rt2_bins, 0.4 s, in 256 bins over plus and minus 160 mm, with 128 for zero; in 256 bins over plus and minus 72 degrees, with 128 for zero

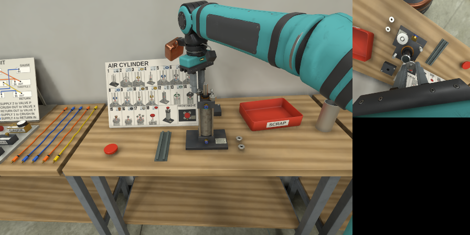R 612 157 225, 0 0 -100, -48 88 0, 22. Base. Camera -18 317 539, 83 -10 -56, -17 -98 -9

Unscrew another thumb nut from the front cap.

0 126 129 128 128 128 206 226 128 128 128
